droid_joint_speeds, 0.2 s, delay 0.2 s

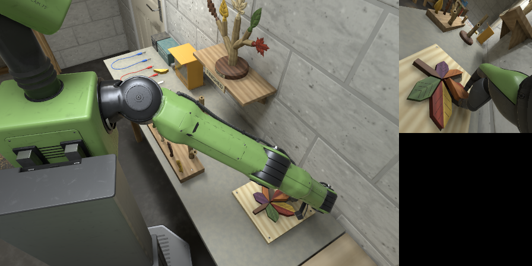R joints -52 55 33 61 34, 19 -642 65, 10 -17 -98, 95 31 5, 11, tips 15 28 124, 15 63 125, 7 45 63, -11 43 56. Torso joints 898. Base. Camera -369 -222 986, 63 -12 -77, -18 -98 0

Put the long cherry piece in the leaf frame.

[0.01, -0.01, 0.00, 0.00, -0.01, 1.00, 0.000, 0.000, 0.000, 0.000, 0.000, 0.000, 0.000, 0.000, 0.000, 0.000, 0.000, 0.000, -0.016, 0.000, 0.000, 0.00]
